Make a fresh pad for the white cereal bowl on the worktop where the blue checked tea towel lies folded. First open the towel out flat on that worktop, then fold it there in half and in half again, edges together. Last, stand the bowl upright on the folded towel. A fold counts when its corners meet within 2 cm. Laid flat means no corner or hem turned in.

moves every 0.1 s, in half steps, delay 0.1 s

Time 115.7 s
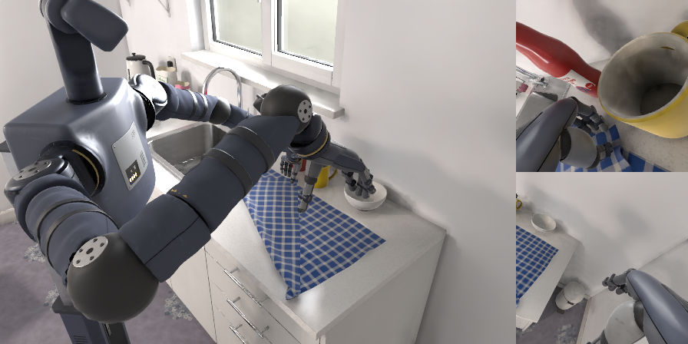C531 R531602399500600500588500548096t515488623i521606624m504606625r487607622l472604602e460577329 L530713589486599500494499400023t515463624i521432624m504419625r488419622l473425610e463628566

Li500494501
Li501498501
hold
Li501502501
Li501503501
Li501504501
Li501503500
Li500503499
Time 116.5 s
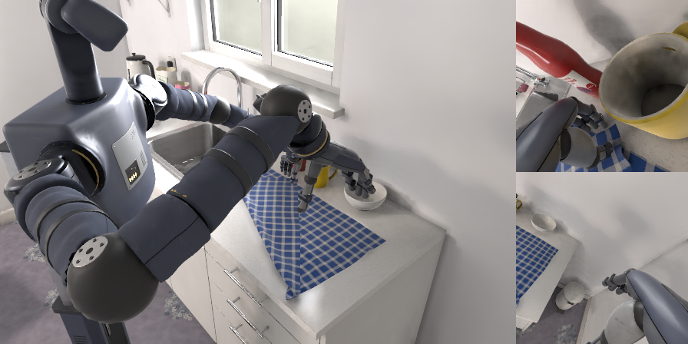C531 R531602399500600500588500548096t515488623i521606624m504606625r487607622l472604602e460577329 L530713590486599500494499400026t515463624i522427626m504417625r488417622l472417609e463628566

Li500494500m500492500r500492500
Li500486501
Li499486501
Li499486500
Li500486499
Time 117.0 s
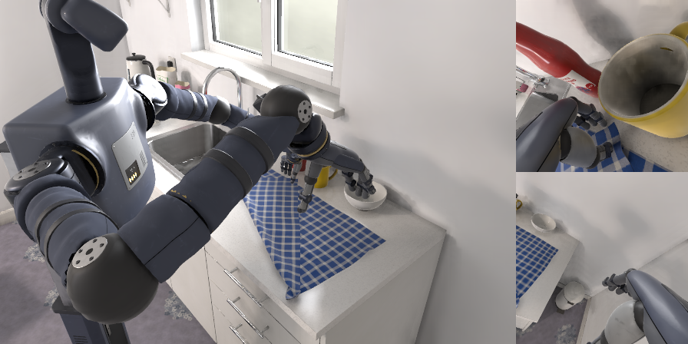C531 R531602399500600500588500548096t515488623i521606624m504606625r487607622l472604602e460577329 L530713589486599500494499400034t515463624i521419627m504410625r488409622l472417609e463628566

Li501487498
Li503491499
Li502502500
Li500508501
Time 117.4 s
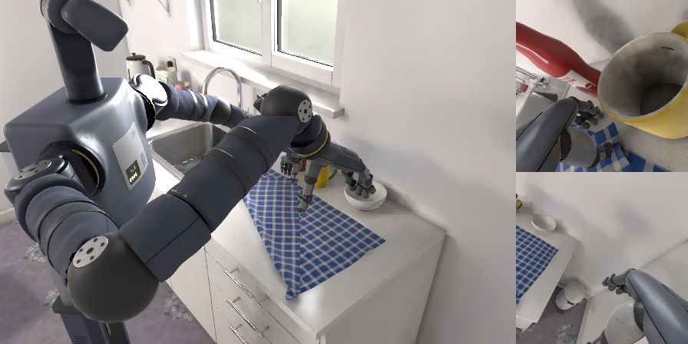C531 R531602399500600500588500548096t515488623i521606624m504606625r487607622l472604602e460577329 L530713590486599500494499400042t515464624i522404625m504409625r488409622l472417609e463628566

hold
Li498508500
Li497508500
Li497509500
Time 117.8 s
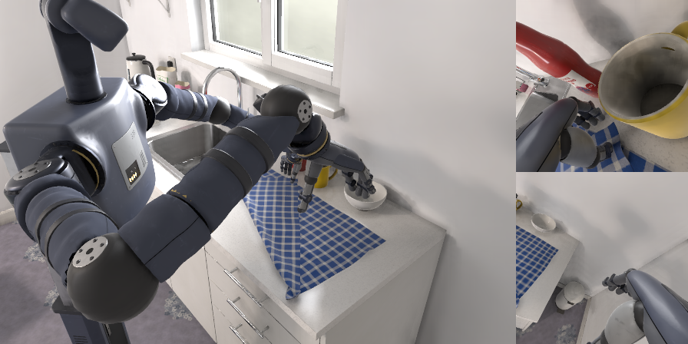C531 R531602399500600500588500548096t515488623i521606624m504606625r487607622l472604602e460577329 L530713590486599500494499400038t515463624i522411626m504409625r488409622l472417609e463628566

Li498508499
L498498500i500504499
L498494500502502500500i502498499
L498494500i502494500
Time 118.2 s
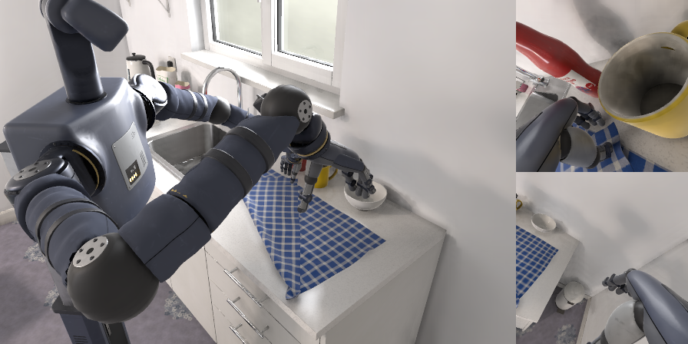C531 R531602399500600500588500548096t515488623i521606624m504606625r487607622l472604602e460577329 L530713589486599500494499400033t515463624i519421625m504409625r488409622l472417609e463628566

L498496500500500500500i501494500
L500498500
hold
Lt500508500i500496500
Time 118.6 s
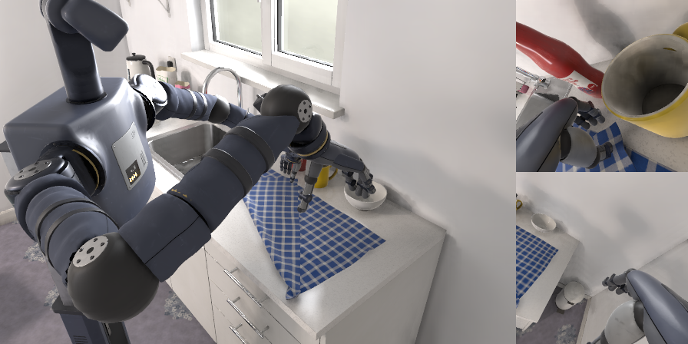C531 R531602399500600500588500548096t515488623i521606624m504606625r487607622l472604602e460577329 L530712590486599500494500400037t515463624i521414625m504409625r488409622l472417609e463627567

Lt501517500
Lt501518500
Lt500519500
hold
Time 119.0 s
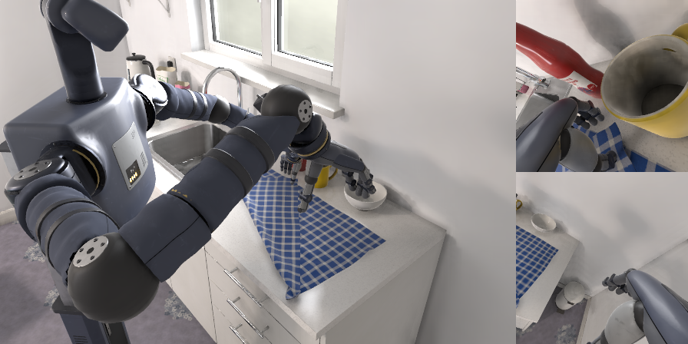C531 R531602399500600500588500548096t515488623i521606624m504606625r487607622l472604602e460577329 L530712590486599500494500400054t516479625i521410625m504409625r488409622l472417609e463627566

Lt499508500
hold
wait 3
L498502500
L498506500
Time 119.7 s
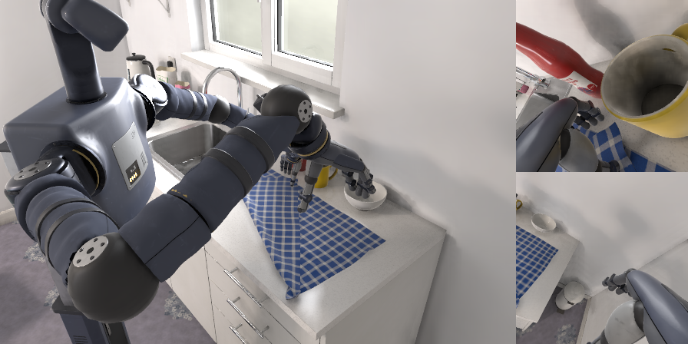C531 R531602399500600500588500548096t515488623i521606624m504606625r487607622l472604602e460577329 L530712590486599500494500400064t515489625i521410625m504409625r488409622l472417609e463627566

L500506500
L502504500
L502502502
hold
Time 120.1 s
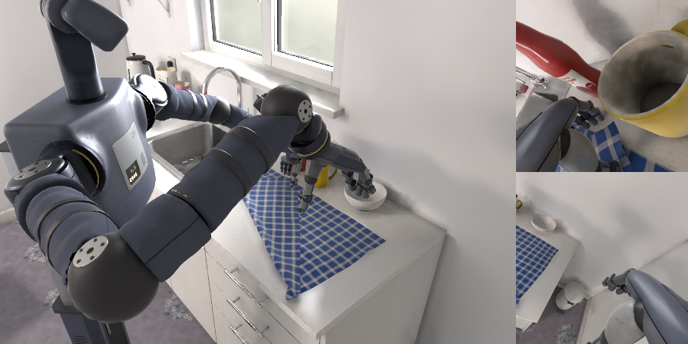C531 R531602399500600500588500548096t515488623i521606624m504606625r487607622l472604602e460577329 L530713590486599500494500400065t515489625i521410625m504409625r488409622l472417609e463628566

Li501501501
hold
Li500507500m500505500r500505500
Li500514500
hold
Li500509500
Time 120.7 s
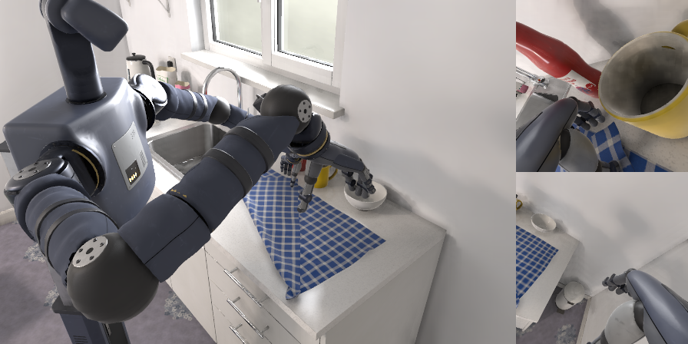C531 R531602399500600500588500548096t515488623i521606624m504606625r487607622l472604602e460577329 L530713590486599501494500400060t515490625i521416625m504413625r488412622l472417609e463628566

hold
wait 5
Li500510500m500509500r500509500
hold
Lm500508500
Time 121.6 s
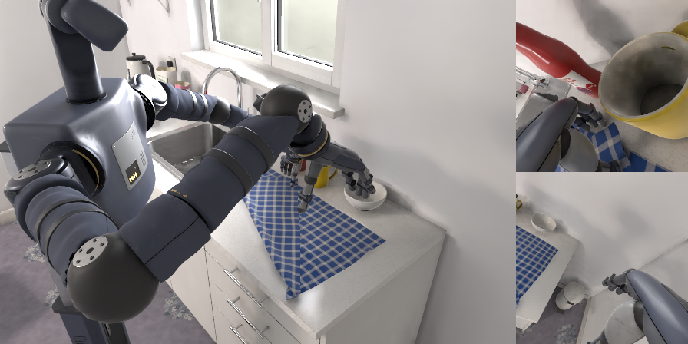C531 R531602399500600500588500548096t515488623i521606624m504606625r487607622l472604602e460577329 L530713590486599501494500400055t515490625i521424626m504416625r488415622l472417609e463628566

hold
hold
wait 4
Li501506501m500508501r499509500
hold
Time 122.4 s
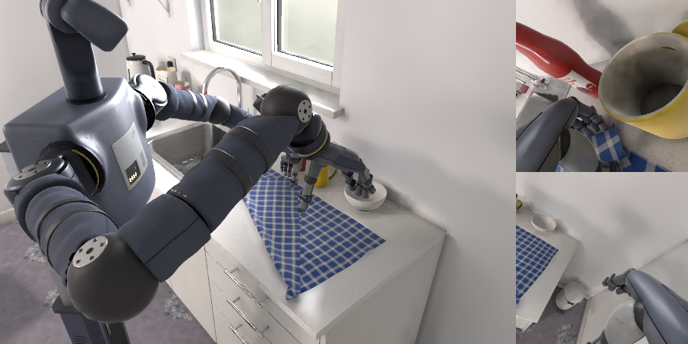C531 R531602399500600500588500548096t515488623i521606624m504606625r487607622l472604602e460577329 L530713590486599501494500400047t515489625i521431626m504424625r488423622l472417609e463628566

Li501506500m500509500r500509500
Lm500507499r501507500
hold
hold
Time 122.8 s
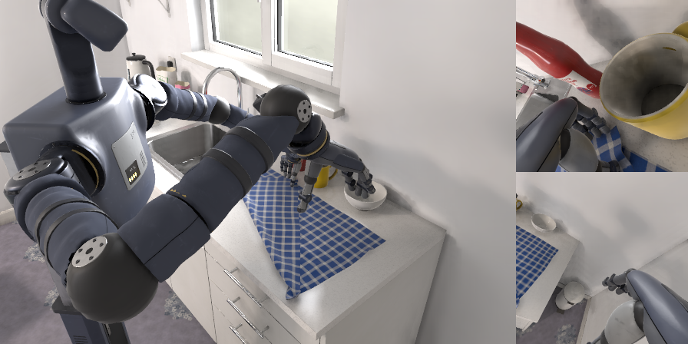C531 R531602399500600500588500548096t515488623i521606624m504606625r487607622l472604602e460577329 L530713590487599501494500400039t515489625i522436626m504434626r488434622l472417609e463628566

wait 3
Lt500489500i499506499m500502500
Li499508499
Lt500491500
Li500505499
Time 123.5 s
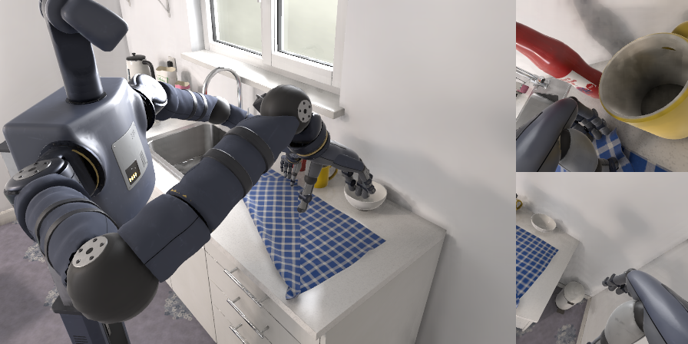C531 R531602399500600500588500548096t515488623i521606624m504606625r487607622l472604602e460577329 L530713590487599501494500400029t515483625i521440626m504437625r488436622l472417609e463628566

Li500504499
hold
hold
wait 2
L500500502496498501500
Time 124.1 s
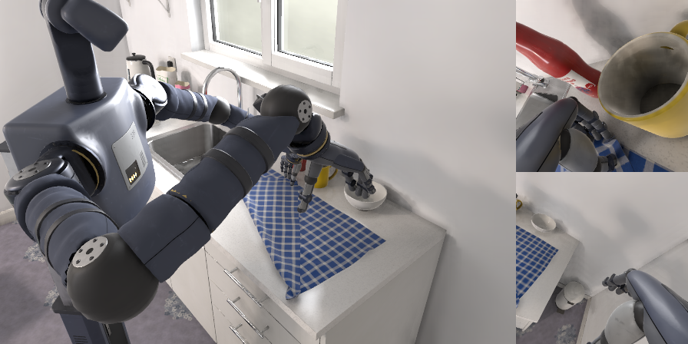C531 R531602399500600500588500548096t515488623i521606624m504606625r487607622l472604602e460577329 L530713590486599500494499400024t514480625i521446625m504438625r488436622l472417609e463628566

L500500502492498501500
L500500502494500501500
Li500501500
hold
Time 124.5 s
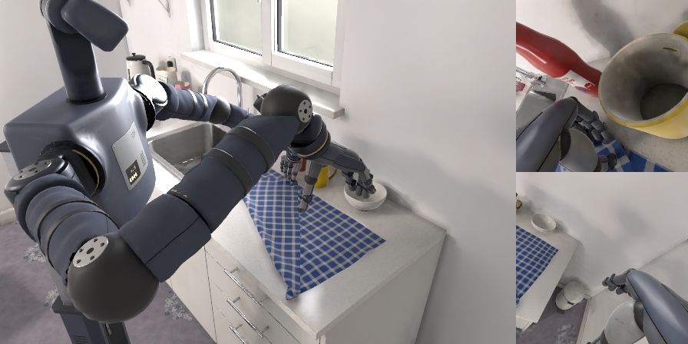C531 R531602399500600500588500548096t515488623i521606624m504606625r487607622l472604602e460577329 L530713590486599496494495400023t515480625i521446625m504438625r488436622l472417609e463627566

hold
Lt500489500m500502500
hold
Lm500502500
hold
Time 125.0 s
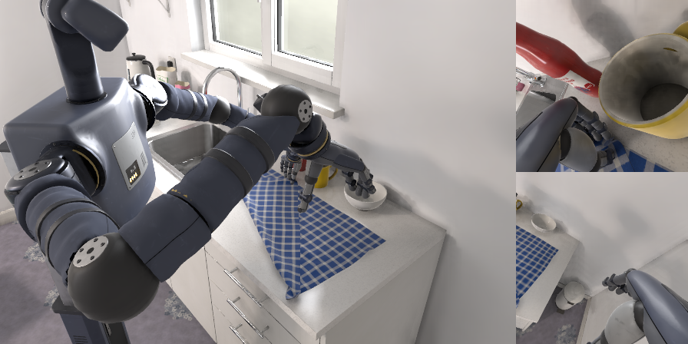C531 R531602399500600500588500548096t515488623i521606624m504606625r487607622l472604602e460577329 L530713590486599496494495400013t515471625i521447625m504440625r488436622l472417609e463627566

hold
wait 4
Lt500493499i500504500m500505500r500506500l500506500
hold
Li500504500m500505500r500506500
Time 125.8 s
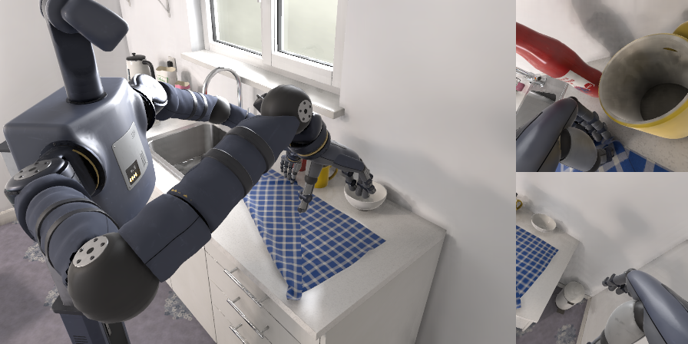C531 R531602399500600500588500548096t515488623i521606624m504606625r487607622l472604602e460577329 L530713590486599496494495400010t515469625i521447625m504441626r488437622l472418609e463627566

Lt500495500i500505499m500506500r500506500l500506500
Lm500506500r500506500
Lt501494500m500506500r500506499l500506500
Lt501493499m500506499r500506499l500505500
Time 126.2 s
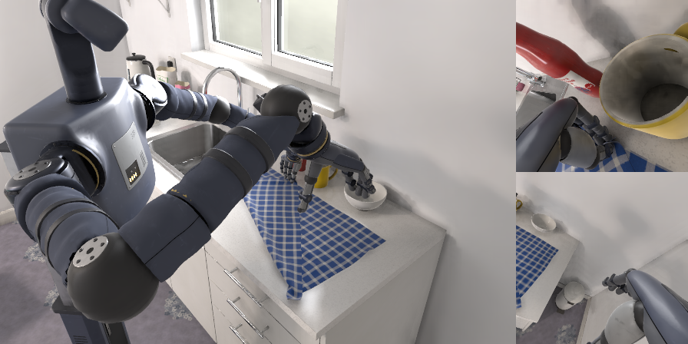C531 R531602399500600500588500548096t515488623i521606624m504606625r487607622l472604602e460577329 L530713590486599496494495400001t514465625i522450625m504448626r488445622l472427609e463627566

Lt501491497i499505498m500503498r500506500l500508500
Lt503478492i498512495m501507496l500515500
Lt504467484i497519491m501510494l501519500
Lt505463482i497521490m501511495l501515500
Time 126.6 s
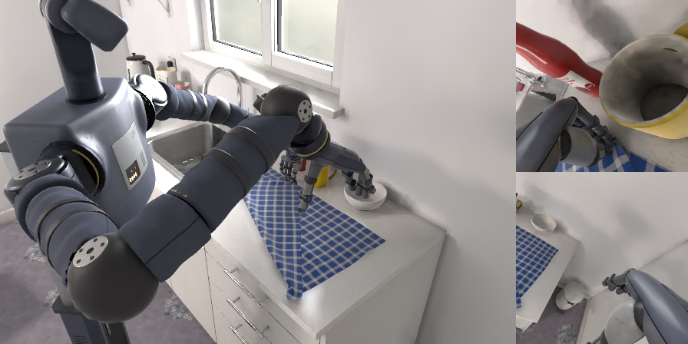C531 R531602399500600500588500548096t515488623i521606624m504606625r487607622l472604602e460577329 L530713590486599496494495400000t514463625i521450626m504451625r488452622l472436609e463627566

Lm501507496
hold
hold
L500500500
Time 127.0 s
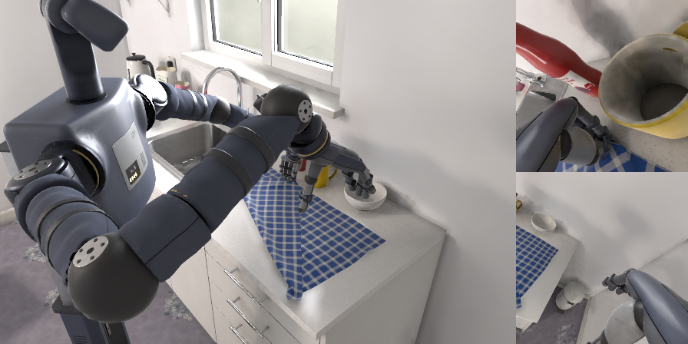C531 R531602399500600500588500548096t515488623i521606624m504606625r487607622l472604602e460577329 L530713590486599496494495400000t513458624i522449626m504456623r488453622l472451609e463627566

Lm500506497
hold
L500496500
L496488499502502498500
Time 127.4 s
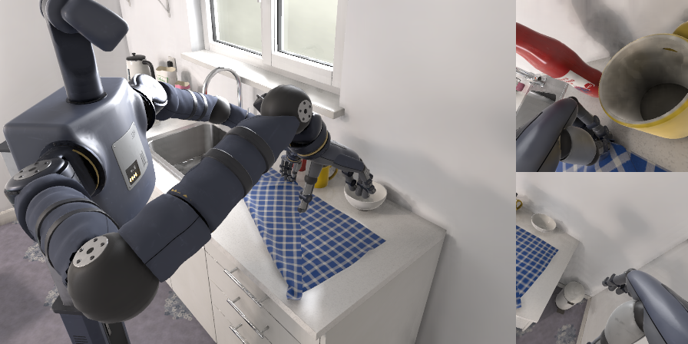C531 R531602399500600500588500548096t515488623i521606624m504606625r487607622l472604602e460577329 L530713590486599496494495400000t513458624i522449626m503457623r488453622l473451609e463627566

L492478497503504495500
L485464494505508493500t506468483
L481454493505512491500
L476448491503516490500
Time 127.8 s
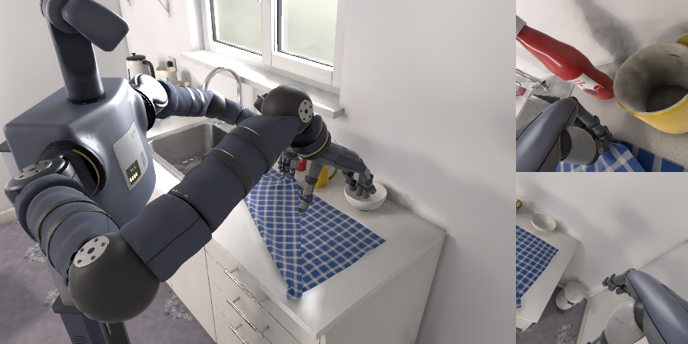C531 R531602399500600500588500548096t515488623i521606624m504606625r487607622l472604602e460577329 L528707589490599500489499401000t513458624i522449626m503457623r488453622l473451609e459624570

L470448490499520492500
L464452491497522492500
L463460493497522492500
L465468495499518494500
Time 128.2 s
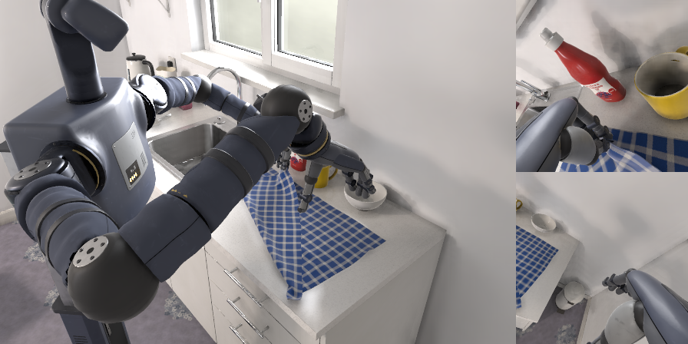C531 R531602399500600500588500548096t515488623i521606624m504606625r487607622l472604602e460577329 L522696587497600501474500403000t513457624i522449626m503456623r488453622l473451609e448613579

L473476494499514496500
L481486495498508498500
L488494498498504498500
hold
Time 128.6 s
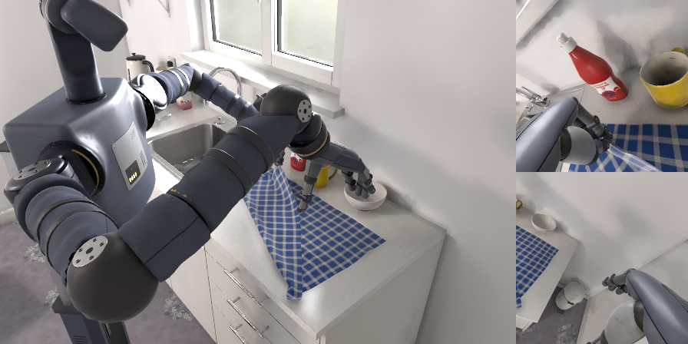C531 R531602399500600500588500548096t515488623i521606624m504606625r487607622l472604602e460577329 L516691586500600500466500406000t512456623i522449626m503456623r488453622l473451609e441604583

hold
hold
L500498500
hold
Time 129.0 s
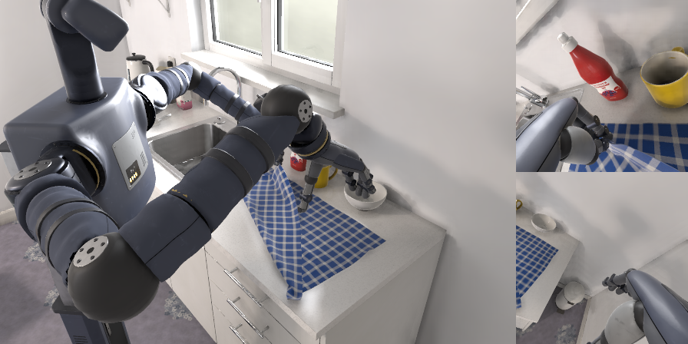C531 R531602399500600500588500548096t515488623i521606624m504606625r487607622l472604602e460577329 L516691586500600500465500406000t512456623i523449626m503456624r488453622l473451609e440603584

hold
hold
hold
hold
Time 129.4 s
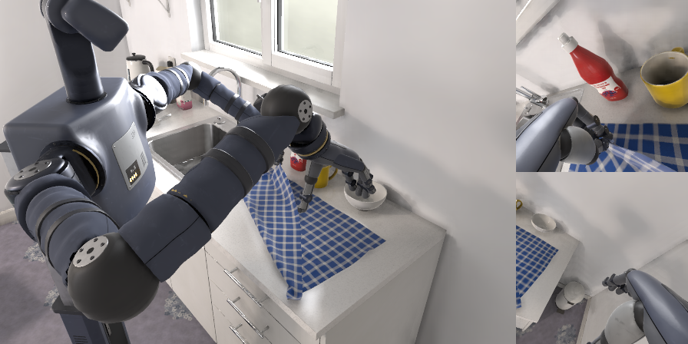C531 R531602399500600500588500548096t515488623i521606624m504606625r487607622l472604602e460577329 L516691586500600500465500406000t512455623i523449626m503455624r488453622l473451609e440603584

hold
hold
hold
hold
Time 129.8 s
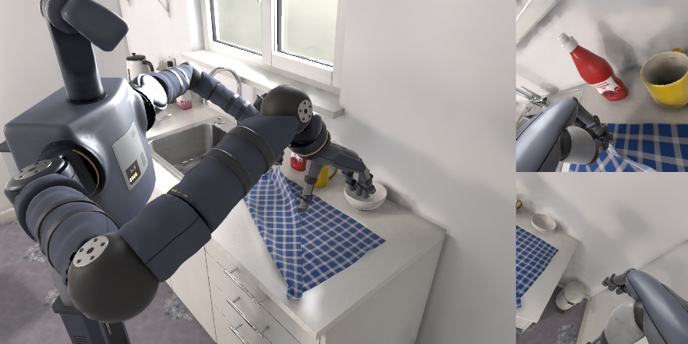C531 R531602399500600500588500548096t515488623i521606624m504606625r487607622l472604602e460577329 L516691586500600500465500406000t512455623i523449626m503455624r488453622l473451609e440603584

hold
hold
hold
hold
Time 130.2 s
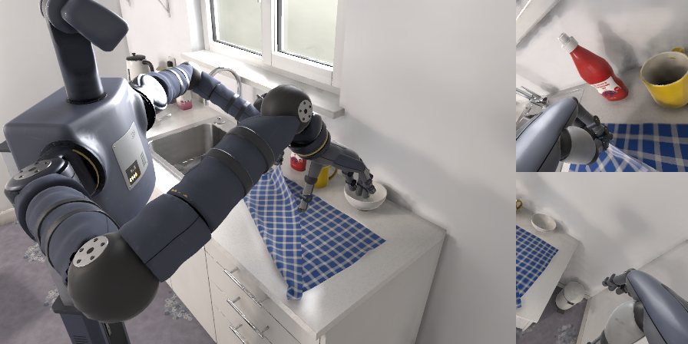C531 R531602399500600500588500548096t515488623i521606624m504606625r487607622l472604602e460577329 L516691586500600500465500406000t512455623i523449626m503455624r488453622l473451609e440603584

hold
hold
hold
hold
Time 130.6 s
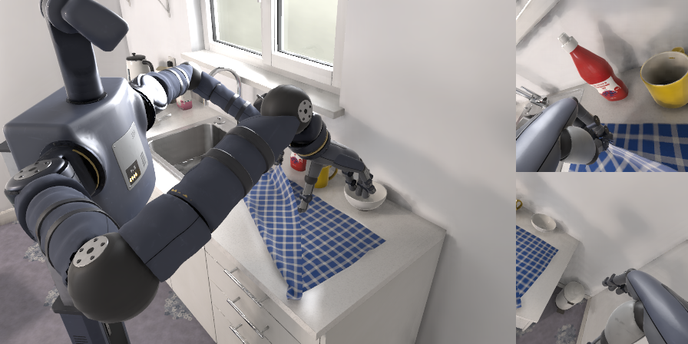C531 R531602399500600500588500548096t515488623i521606624m504606625r487607622l472604602e460577329 L516691586500600500465500406000t512455623i523449626m503455624r488453622l473451609e440603584

hold
hold
hold
hold
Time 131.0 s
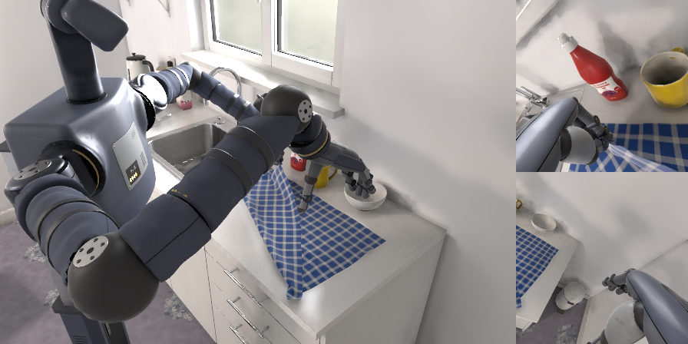C531 R531602399500600500588500548096t515488623i521606624m504606625r487607622l472604602e460577329 L516691586500600500465500406000t512455623i523449626m503455624r488453622l473451609e440603584

hold
hold
hold
hold
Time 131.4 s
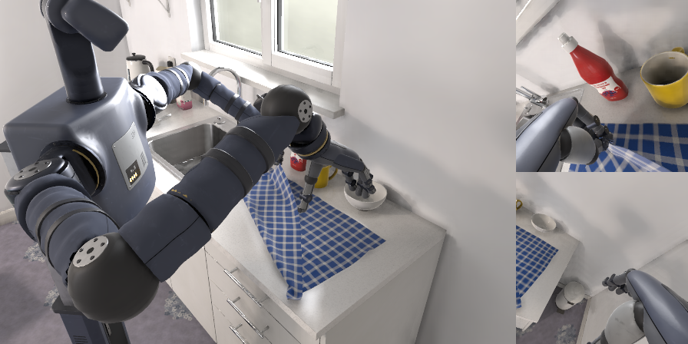C531 R531602399500600500588500548096t515488623i521606624m504606625r487607622l472604602e460577329 L516691586500600500465500406000t512455623i523449626m503455624r488453622l473451609e440603584

hold
hold
hold
hold
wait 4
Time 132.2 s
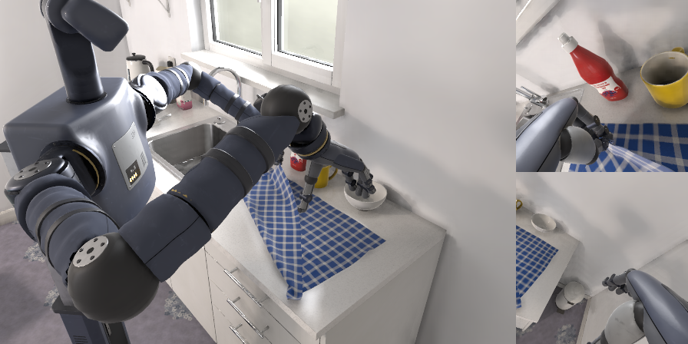C531 R531602399500600500588500548096t515488623i521606624m504606625r487607622l472604602e460577329 L516691586500600500465500406000t512455623i523449626m503455624r488453622l473451609e440603584

hold
hold
hold
hold
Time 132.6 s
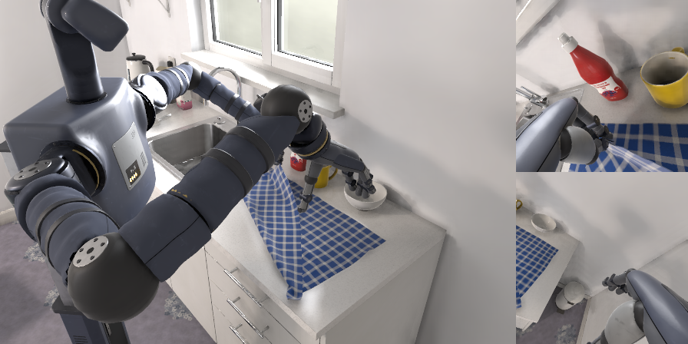C531 R531602399500600500588500548096t515488623i521606624m504606625r487607622l472604602e460577329 L516691586500600500465500406000t512455623i523449626m503455624r488453622l473451609e440603584

hold
hold
hold
hold
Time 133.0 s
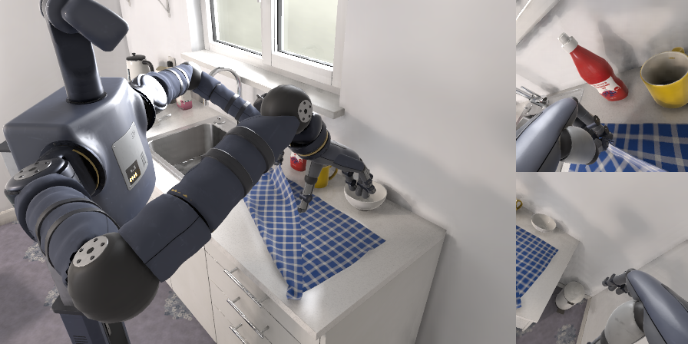C531 R531602399500600500588500548096t515488623i521606624m504606625r487607622l472604602e460577329 L516691586500600500465500406000t512455623i523449626m503455624r488453622l473451609e440603584

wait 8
L492494497500504502500
L481486495500510502500
L469476492503514504500
L458468490503518504500
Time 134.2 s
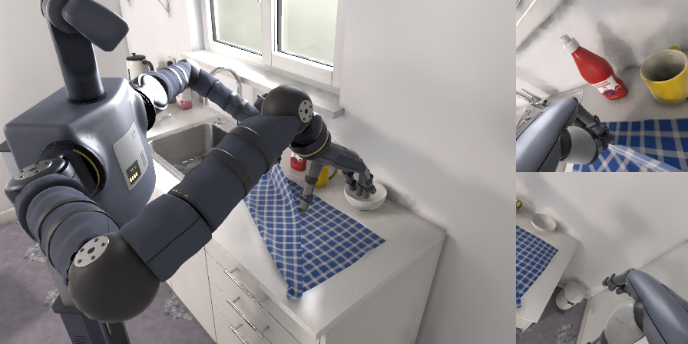C531 R531602399500600500588500548096t515488623i521606624m504606625r487607622l472604602e460577329 L513689585499600501461500408000t512455623i523449626m503455624r488453622l473451609e438601584

L449466485503522504500
L443466484503524506500
L437470485503526506500
L433478485503526506500
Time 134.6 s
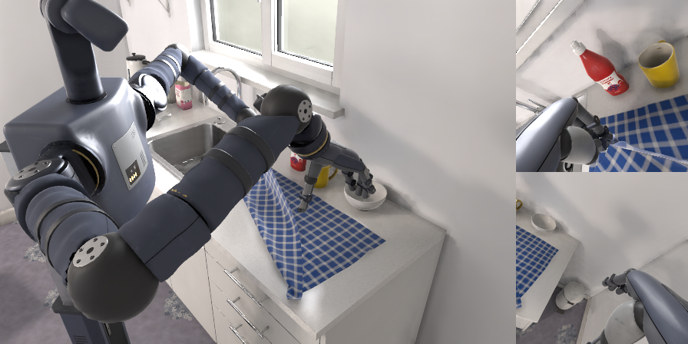C531 R531602399500600500588500548096t515488623i521606624m504606625r487607622l472604602e460577329 L502682582496600504445501416000t512454623i523450626m503455624r488453622l473451609e431588586

L433486484503526506500t507472485e463444495
L433494484503526506500e465452493
L435498483503526504500
L435500483503524504500
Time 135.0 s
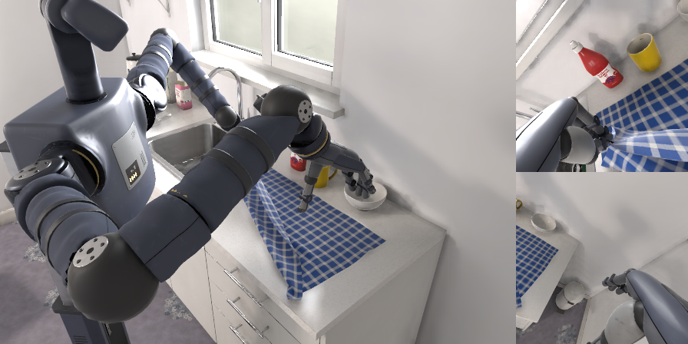C531 R531602399500600500588500548096t515488623i521606624m504606625r487607622l472604602e460577329 L487679578493599508430501429000t512454622i523450626m503455624r488453622l473451609e423575585

L435498481505522503500
L432502480505522505500
L434502479505522505500
L436502479505522503500
